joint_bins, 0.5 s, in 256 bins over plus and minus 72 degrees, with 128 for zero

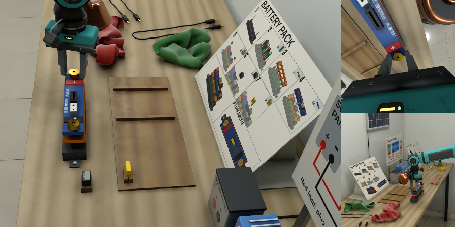R joints -12 -5 109 0 76 -65, 588 109 105, 0 0 -100, -97 23 0, 36. Camera 648 -741 719, 17 74 -65, 99 -13 11

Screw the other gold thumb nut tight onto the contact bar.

128 128 128 128 128 89 70
